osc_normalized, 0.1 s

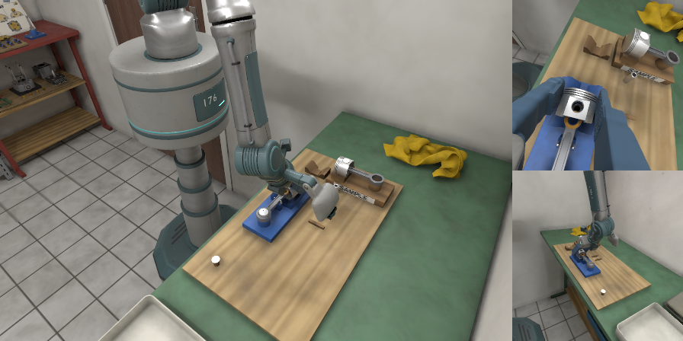R 525 -103 71, 8 62 -78, 100 -6 5, 51. Camera 802 -681 675, -44 62 -65, 83 55 -4

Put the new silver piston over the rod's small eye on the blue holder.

[0.000, -0.017, 0.005, 0.000, 0.000, 0.000, 0.08]
